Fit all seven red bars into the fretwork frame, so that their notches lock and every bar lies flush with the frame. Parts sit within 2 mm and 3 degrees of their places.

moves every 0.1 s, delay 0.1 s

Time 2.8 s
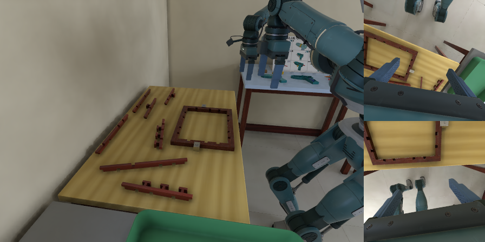C530 R575576487501600500500500600110e630503536 L572558415501600500499500400110e591525346

hold
B502500497
B506501489
B511501477
B517501465
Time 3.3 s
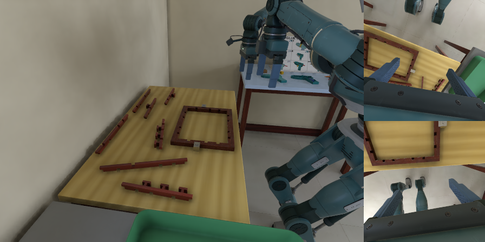C530 R575576491501600500504500600110e632503537 L568558419500600500494500400110e586525349

B522501454
B527502445
B531502437
B535502430
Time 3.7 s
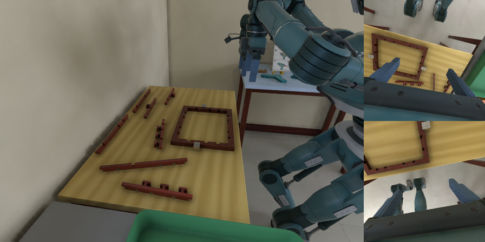C530 R576576505501600500519500598110e639503542 L559558434500600500480500402110e565525363

B537502425
B539502421
B540501420
B540501420
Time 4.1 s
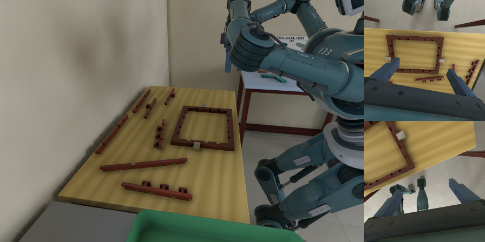C530 R580576525501600499540500591110e651503548 L548558460500600499459500409110e538525390

B538501422
B536502425
B534502431
B531502438
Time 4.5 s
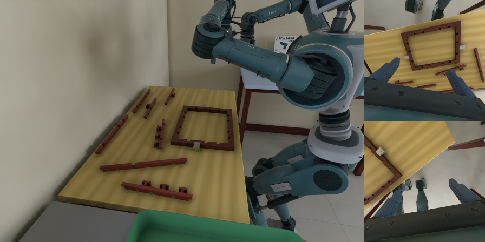C530 R591576546500600499561500579110e663503550 L543558491500600499438500422110e518525422

B526501446
B521501456
B516501467
B511501478
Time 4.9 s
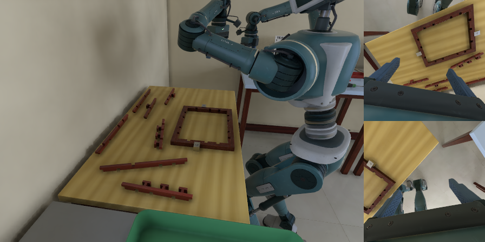C530 R598576555500600499570500571110e671503551 L544558506500600499429499430110e510525443

B505501489
hold
hold
hold
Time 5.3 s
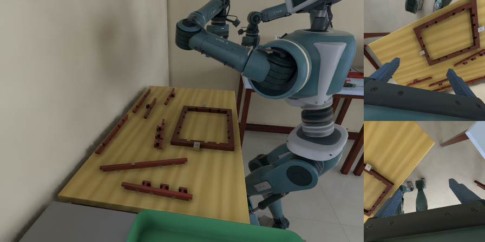C530 R598576555500600499571500570110e672503550 L544558507500600499428500431110e509525445

hold
L497503498500497500500
L494505495500494500497e496496490
L490508492500491500500e495492485
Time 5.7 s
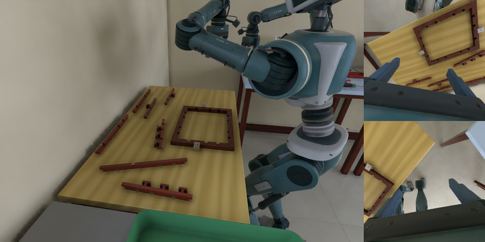C530 R598576556501600499571500570110e672503550 L542559506500600499432500427107e508525444

L488510489500488500500e494491481
L486513486500485500497e491498478
L485514484500483500495
L484515484500483500500
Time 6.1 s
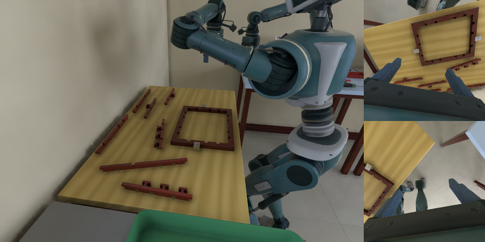C530 R598576556501600499571500570110e672503550 L536565500500600500450500413102e504524435

L483515485500483500497
L483516486500482500500
L483516486500482500500
L483516484500482500500
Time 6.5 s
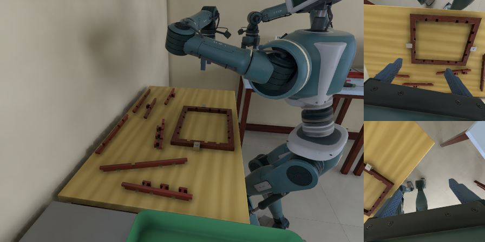C530 R598576556500600499571500570110e672503550 L530571495500600500471500404099e501527427

L482516482499482500495
L483515483500483500500
L483515485500483500497
L483515486500483500500
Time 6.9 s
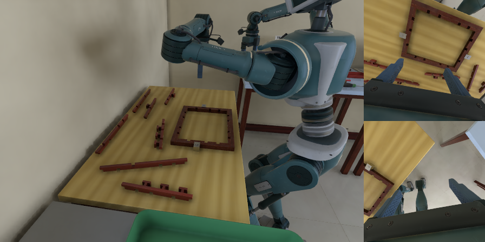C530 R598576556500600499571500570110e672503550 L522577487501600500497500400091e498531417

L483515486500482500500
L485515486500482500500
L485516485500482500495e499504481
L485517484500483500500
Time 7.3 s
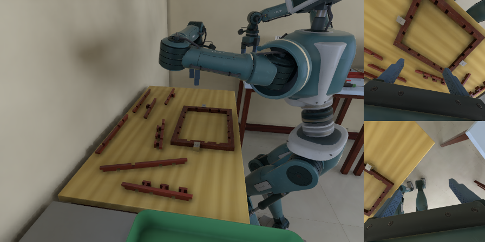C530 R598576556500600499571500570110e672503550 L516584481501600500523500403086e497534409

L484516484500483500497
L483515484499482500500
L483514484500482500500
L483514485500483500500
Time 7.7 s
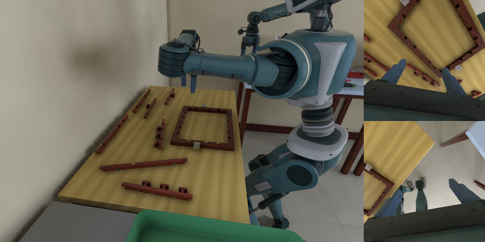C530 R598576556500600499571500570110e672503551 L509590475501600500547500412083e497537401

L482516485500483500495
L482516486500482500500
L482516485500482500500
L483515484500483500500
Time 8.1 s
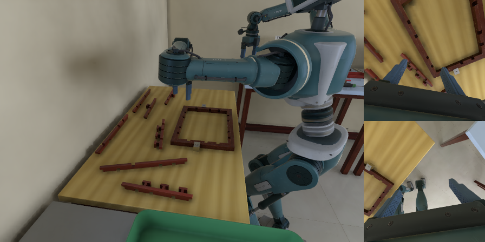C530 R598576556501600499571500570110e672503551 L502597468501600500568499427078e498541394

L484515484500483500495
L485515485500482500500
L485515485500482501497
L483515485500482501500
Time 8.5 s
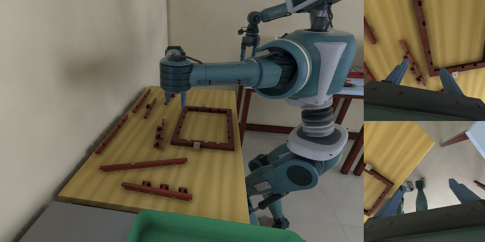C530 R598576556501600499571500570110e672503551 L495603462501600501585500447070e499544387

L483515484500483500500
L483516484500483500500
L484516485500482500495
L484516486500482500500
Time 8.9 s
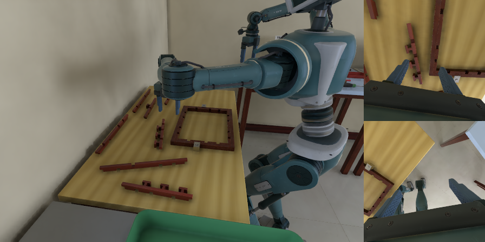C530 R598576556500600499571500570110e672503550 L488610455501600501596500471065e501546382

L483516486500483500500
L485516486500485500500
L487513488500486500497
L490509491500489500500
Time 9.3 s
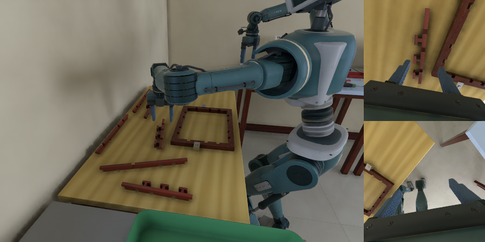C530 R598576556501600499571500570110e672503550 L482617450501600501600499494062e502548379

L493506494500493500500e500498498
hold
L499501499500499501500
hold
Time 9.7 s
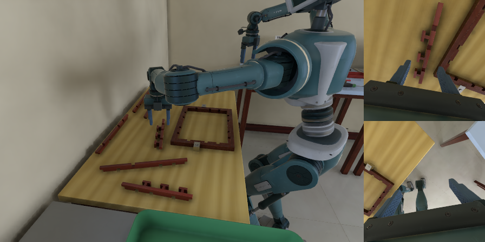C530 R598576556500600499571500570110e672503551 L480618448500600501600500500062e502547378

L500500500
L499500500
L499503500
L499507500500500500495
L499513500
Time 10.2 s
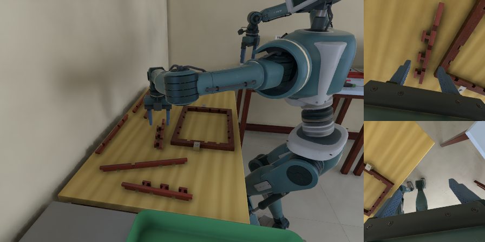C530 R598576556501600499571500570110e671503551 L480619448500600501600500500062e502548379

L498517500499500499495
L498520500
L499521500500500500500
L499520500
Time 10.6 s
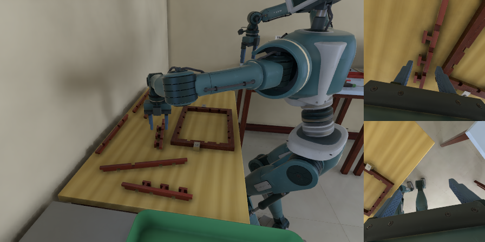C530 R598576556501600499571500570110e671503551 L479627448501600500600499500053e501550381

L500518501500500500497
L500514502
L500510501
L500505500
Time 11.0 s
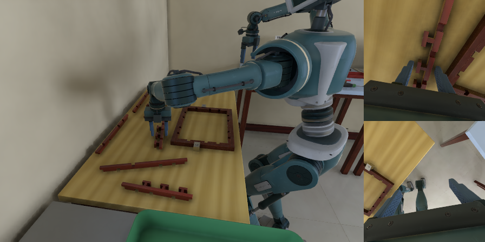C530 R598576556501600499571500570110e672503551 L479633449501600500600499500050e501552383

hold
hold
L500500500500500500460
L500500500500500500460
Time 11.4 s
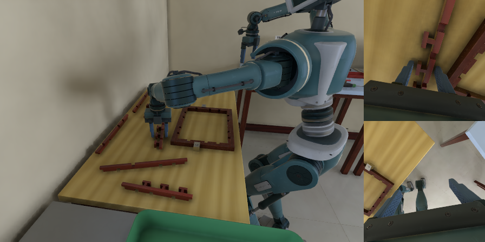C530 R598576556501600499571500570110e672503551 L479634449501600500600499500047e501552383

L500500500500500500460
L500500500500500500462
hold
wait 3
L500494500
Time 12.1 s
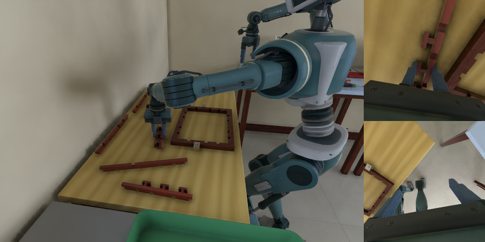C530 R598576556501600499571500570110e671503551 L479634449501600500600499500033e501552383

L500488500
L500480500
L501476500500501500500
L503475500500504500500
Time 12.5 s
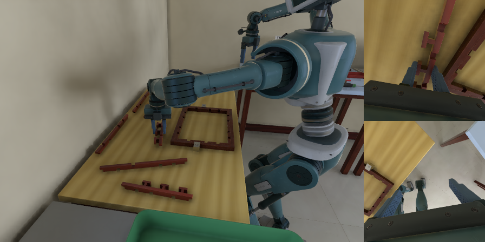C530 R598576556501600499571500570110e671503551 L479626448501600500600499499033e501550381

L507479500500508500500
L510486502500511500500
L513492503500514500500
L515497505500517500500
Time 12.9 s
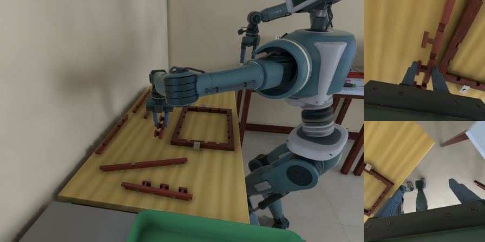C530 R598576556501600499571500570110e671503551 L483621449501600500599499484033e502548379

L515498506500518500500e499497501
L516499506500517500500e498496503
L516499505500517500500
L517500504500517499500
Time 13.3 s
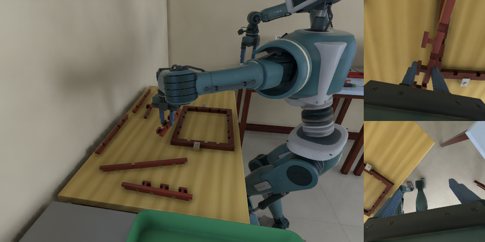C530 R598576556501600499571500570110e672503550 L489620451500600500592500460033e502547380

L517499504500518499500
L516499504500518500500
L515499504500517500500
L516500504500517500500
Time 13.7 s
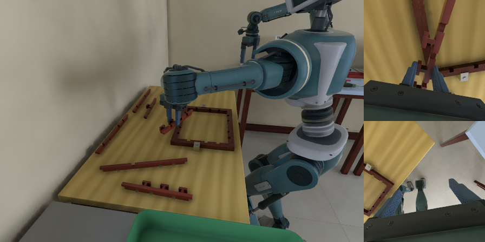C530 R598576556501600499571500570110e672503550 L497620453501600500576499435033e501548380

L517500504500518500500
L516500504500518500500
L516500503500517500500
L516501504500517499500
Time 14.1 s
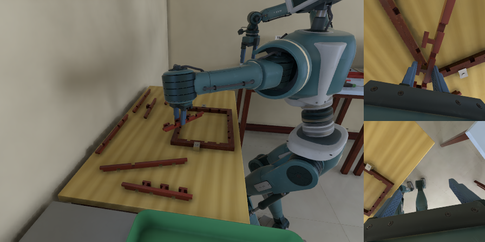C530 R598576556501600499571500570110e672503550 L504620454500600500557500418033e501548382

L517501504500517499500
L517500505500517500500
L517499505500518500500
L516499505500518500500e497497508
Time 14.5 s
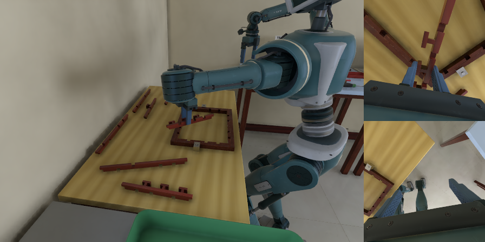C530 R598576556501600499571500570110e672503550 L510620456500600499537499407033e500548384

L516499505500517500500
L516499505500517500500
L517500505500518500500
L516500504500517500500
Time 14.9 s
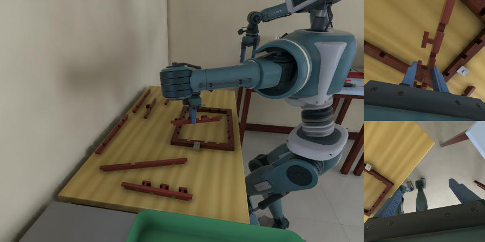C530 R598576556501600499571500570110e671503551 L517620458500600499512499401033e499548388

L516500503500517499500
L514502503500516499500
L512506503500514500500
L509512502500510500500
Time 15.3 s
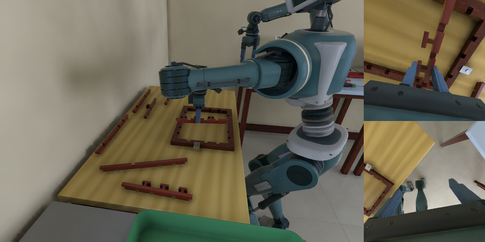C530 R598576556501600499571500570110e671503551 L522621460500600499488499401033e498548391

L506516501500506500500
L503517501
L502515501500501500500
L502509500
